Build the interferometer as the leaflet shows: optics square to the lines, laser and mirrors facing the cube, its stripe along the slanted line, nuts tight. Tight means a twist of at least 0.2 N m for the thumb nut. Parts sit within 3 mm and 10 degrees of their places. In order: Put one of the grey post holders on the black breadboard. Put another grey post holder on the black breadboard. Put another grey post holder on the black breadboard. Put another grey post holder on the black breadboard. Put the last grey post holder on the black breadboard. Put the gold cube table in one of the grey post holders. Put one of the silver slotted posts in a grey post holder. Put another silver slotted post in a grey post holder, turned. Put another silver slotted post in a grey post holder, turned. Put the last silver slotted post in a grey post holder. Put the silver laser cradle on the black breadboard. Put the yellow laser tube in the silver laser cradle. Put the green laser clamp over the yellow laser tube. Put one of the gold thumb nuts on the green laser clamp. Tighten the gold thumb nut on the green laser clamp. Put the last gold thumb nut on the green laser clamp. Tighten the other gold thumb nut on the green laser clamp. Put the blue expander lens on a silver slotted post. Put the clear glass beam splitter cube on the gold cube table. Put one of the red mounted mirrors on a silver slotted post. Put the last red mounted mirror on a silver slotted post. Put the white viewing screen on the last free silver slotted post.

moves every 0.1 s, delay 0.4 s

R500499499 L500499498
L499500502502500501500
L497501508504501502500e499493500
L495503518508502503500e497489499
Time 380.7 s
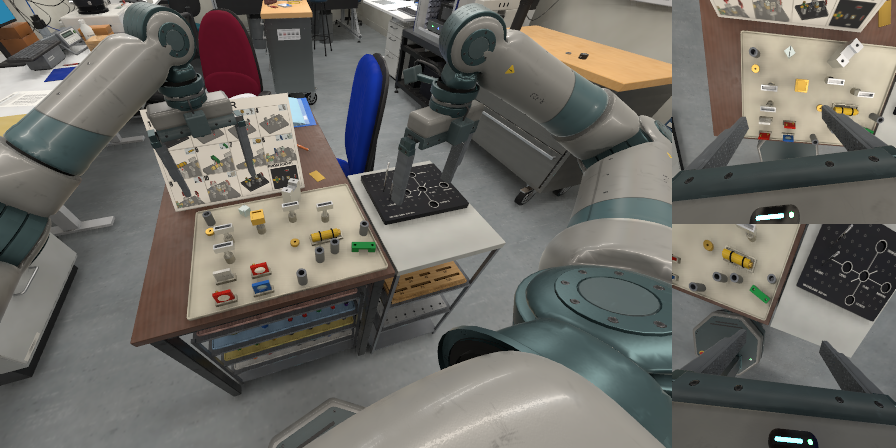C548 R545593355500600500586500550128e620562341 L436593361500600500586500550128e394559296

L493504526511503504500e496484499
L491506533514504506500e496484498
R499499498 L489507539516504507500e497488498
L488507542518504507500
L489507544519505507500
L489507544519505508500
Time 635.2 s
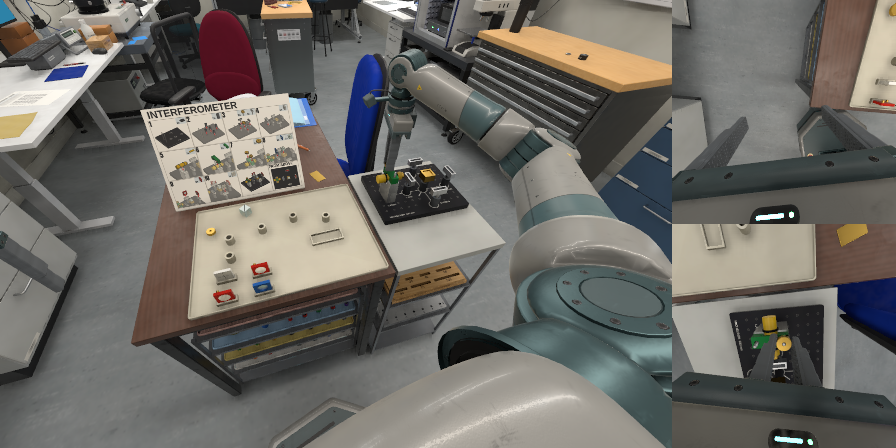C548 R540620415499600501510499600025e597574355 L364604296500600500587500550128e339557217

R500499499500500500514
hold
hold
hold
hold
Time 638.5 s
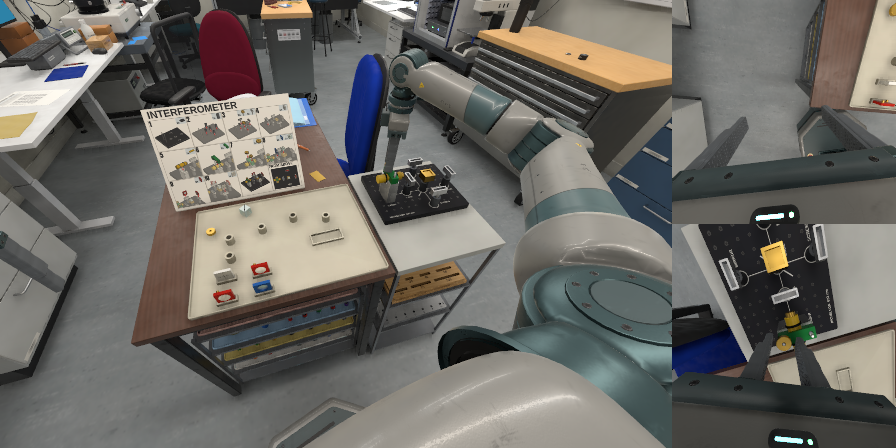C548 R540620416498600500482499402039e600569355 L364604296500600500587500550128e339557217

R500499499500500500496
hold
R500499499500500500496
hold
R500499499500500500496
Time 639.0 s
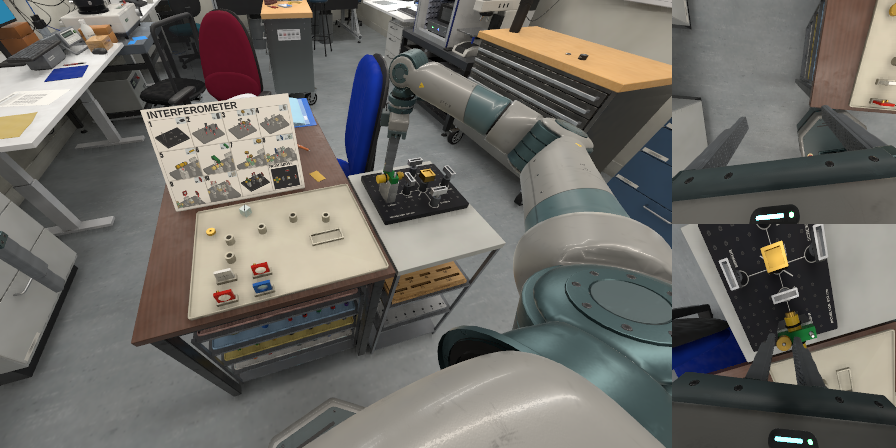C548 R540620416498600500482499402031e599569355 L364604296500600500587500550128e339557217

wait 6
R500499499500506500500
R500499499500522500500
R500499499500537500500
R500499499499546500500
R500499499499549500500
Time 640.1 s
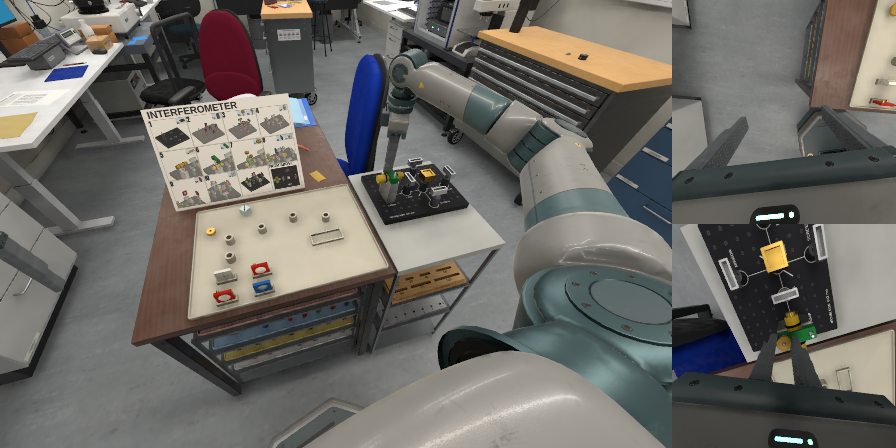C548 R540620416498600499482499402025e599569355 L364604296500600500587500550128e339557217

R500499499499550500500
R500499499499550500500
R500499499499550501500
R500499499500550501500
R500499499500550501500
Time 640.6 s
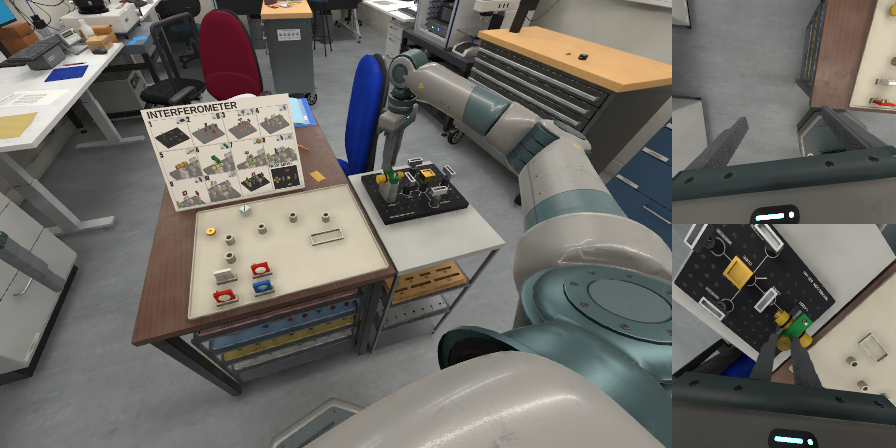C548 R540620416498600500432499427025e599570355 L364604296500600500587500550128e339557217

R500499499499550500500
R500499499499550500500
R500499499499550501500
R500499499500550501500
R500499499500550500500
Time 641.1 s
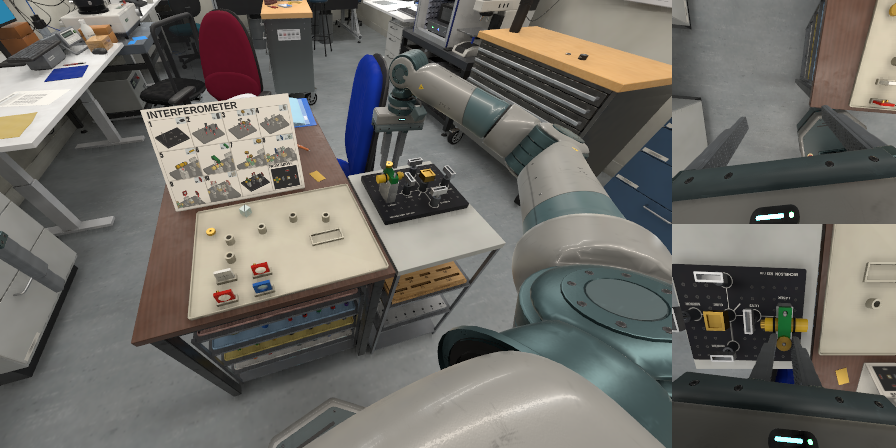C548 R540620416498600501400498492025e599571355 L364604296500600500587500550128e339557217

R500499499499551500500
R500499499499551500500
R500498499499550501500
R500498499500550500500
R500498499500550500500
